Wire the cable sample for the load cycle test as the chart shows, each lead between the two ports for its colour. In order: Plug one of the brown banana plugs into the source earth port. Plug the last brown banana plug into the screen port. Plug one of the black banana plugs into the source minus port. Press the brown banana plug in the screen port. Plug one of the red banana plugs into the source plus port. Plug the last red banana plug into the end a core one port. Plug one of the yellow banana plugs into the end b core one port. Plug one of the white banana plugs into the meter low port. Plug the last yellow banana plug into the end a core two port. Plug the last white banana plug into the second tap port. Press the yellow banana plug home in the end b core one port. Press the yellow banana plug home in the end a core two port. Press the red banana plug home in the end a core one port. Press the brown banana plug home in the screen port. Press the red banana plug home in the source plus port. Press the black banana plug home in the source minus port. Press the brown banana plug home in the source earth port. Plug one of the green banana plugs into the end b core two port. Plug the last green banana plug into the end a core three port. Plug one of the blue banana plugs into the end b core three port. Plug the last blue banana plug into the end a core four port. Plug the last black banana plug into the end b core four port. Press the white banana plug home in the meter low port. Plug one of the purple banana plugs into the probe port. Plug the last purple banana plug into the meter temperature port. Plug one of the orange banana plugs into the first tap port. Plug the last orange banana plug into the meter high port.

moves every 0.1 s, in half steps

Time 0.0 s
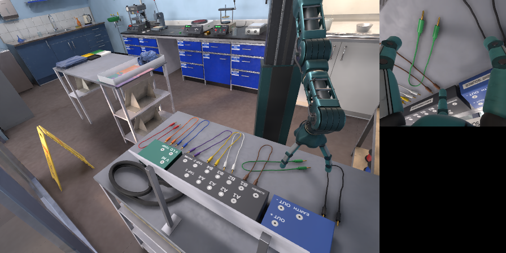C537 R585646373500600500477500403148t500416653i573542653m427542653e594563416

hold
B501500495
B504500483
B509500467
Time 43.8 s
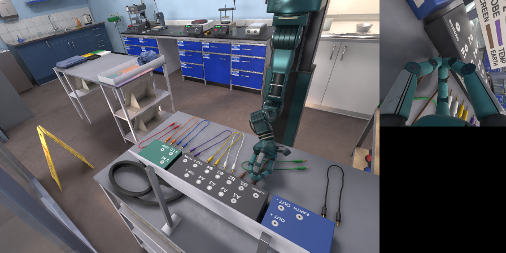C537 R542661368450550429415457529001t500490654i505503653m491505653e590647466

R500506498t500493498i510506499m495503499
R500510498t500490498i511507499m492505499
R500512498
R500512500
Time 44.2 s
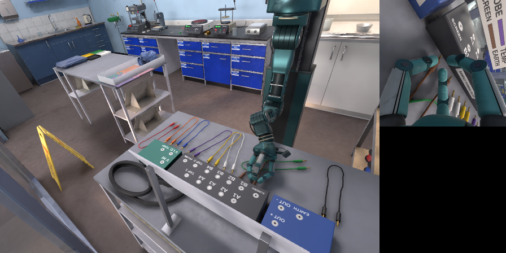C537 R542663368450550429415457529021t500481652i516509652m484509652e590647466

R500512500
R500512500
R500514500
R500514500
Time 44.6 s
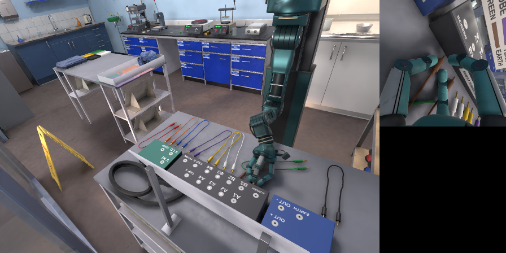C537 R542665368450550429415457529023t500480652i517510652m483510652e591648467

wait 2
Rt500502500i498499500
Rt500502501m502499500
hold
Rt500502500i498499500
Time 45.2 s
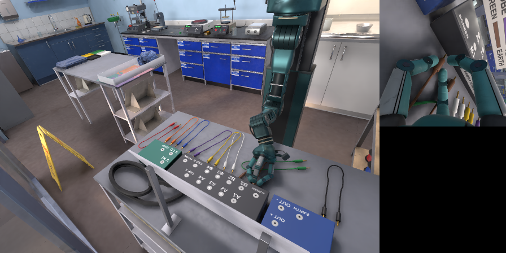C537 R542666368450550429415457529019t500482653i515509652m484509652e591648467

Rt500502500
Rt500502500i498499500
Rt500502500i498499500
Rt500502500m501500500
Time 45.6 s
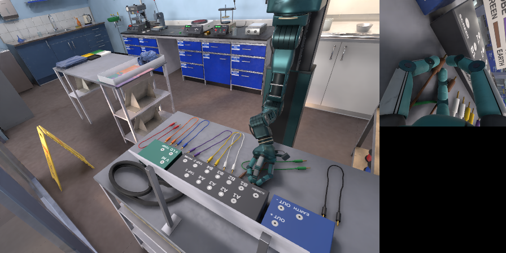C537 R542666368450550429415457529015t500485653i513508652m485509652e591648467

Rt500502500
Rt500502500m501499500
Rt500502500
Rt500503500
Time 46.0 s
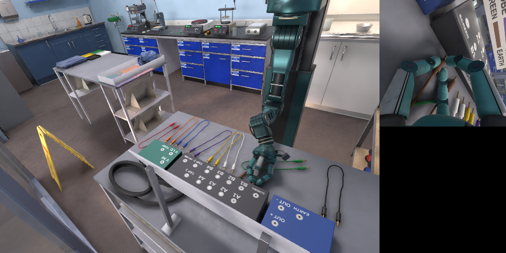C537 R542666368450550429415457529014t500486653i513507652m485509652e591648467

hold
Rt500503500
Rt500503500m502499500
hold
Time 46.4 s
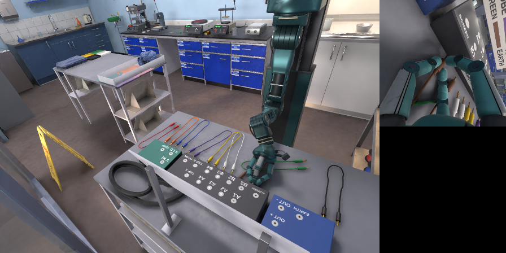C537 R542666368450550429415457529013t500488654i513507652m485509653e591648467

Rt500503499
hold
hold
R500496500
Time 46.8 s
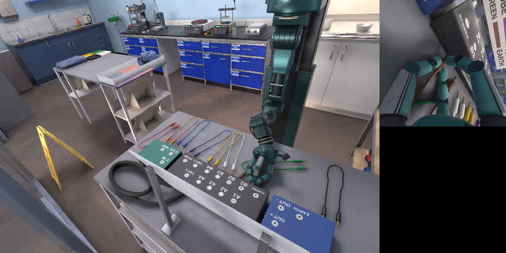C537 R542666368450550429415457529012t500489654i513507652m485509653e591648467

R500490500
R500484498
R500486500
R500492500
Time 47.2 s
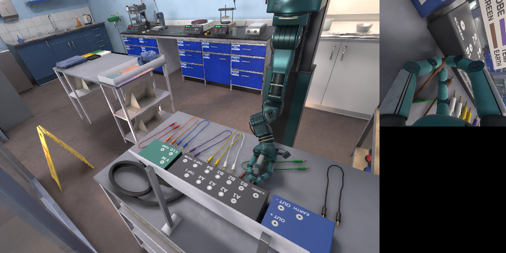C537 R542664368450550429415457529012t500489654i513507652m485509653e590648466

hold
hold
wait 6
R502484500
R504468500500500498500
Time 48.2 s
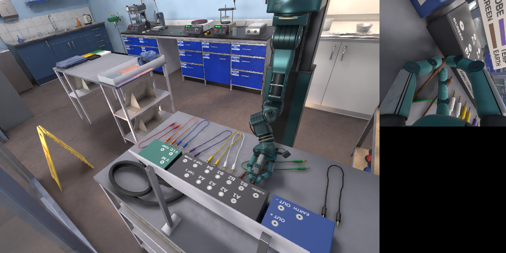C537 R542662368450550429415457529012t500489654i513507652m485509653e590647466

R508456499502504494500
R510452495503508486500
R513454489506514478500
R513458485506518474500
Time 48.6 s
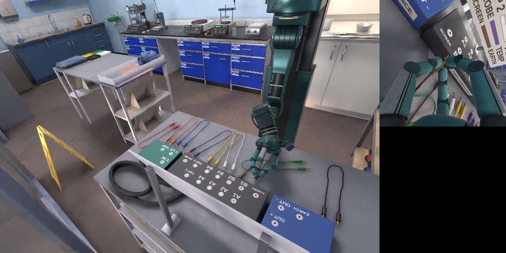C537 R544653367451556433413464533011t500490653i513507652m486508653e587646460

R513464483506518474500t500502499
R513466483506516474500t500501500
R514468481506516474500
R514470479506516474500
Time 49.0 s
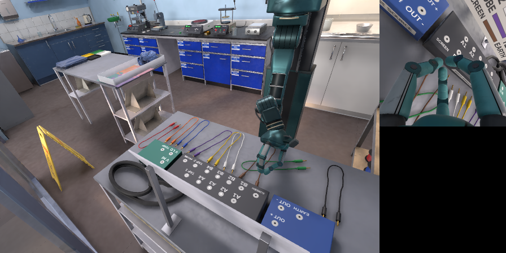C537 R547646364455568442412479544009t500492653i513507652m487508653e582644450

R514474477506516474500
R516474475506516474500
R516476473506516474500
R514480473506516474500
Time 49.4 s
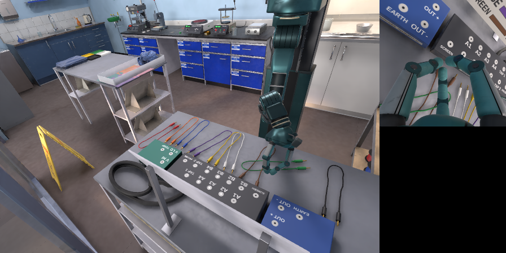C537 R550640359463578450416494554009t500492653i513507652m487508653e579639440

R512482471506516474500
R512482471506516474500
R512484471504516474500
R512486471504516474500
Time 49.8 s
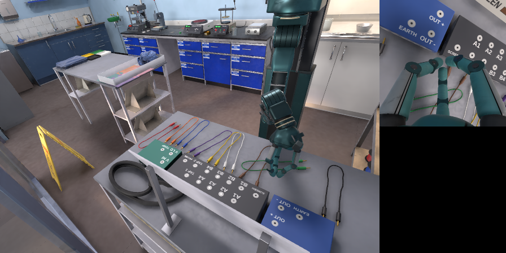C537 R553637353472586457422505562009t500492653i513507652m487508653e576634431

R512486471506516474500
R510488469506516474500
R511490467506518474500
R511490467506518472500
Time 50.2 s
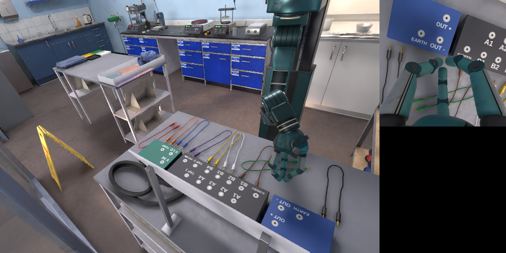C537 R556635346486593465434518573009t500492653i513507652m487508653e573628424

R509492467504518472500
R506494468504516474500
R506496470506516476500
R506498470506516474500
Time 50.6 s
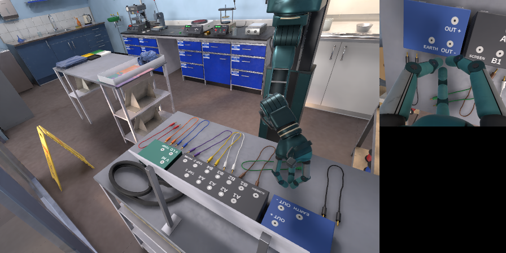C537 R558633339500595470449526582009t500492653i513507652m487508653e571623419

R504502470504516474500
R502504472504516474500
R502504476506518474500
R502506476506518476500
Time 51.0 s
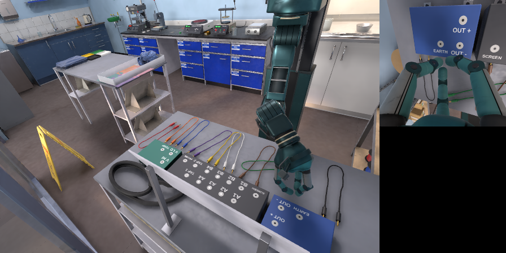C537 R559634333516595473465531589009t500492653i513507652m487508653e568618416

R502510478504516476500
R500510480504516474500
R497512482506516474500
R497516484506516476500
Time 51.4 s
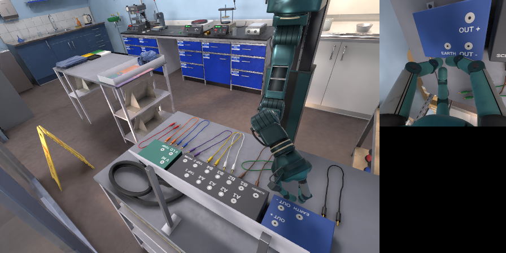C537 R560636329528592474480532593009t500492653i513507652m487508653e566615414

R497522486504516476500
R497524488504516478500
R499528490503510486500
R500528494
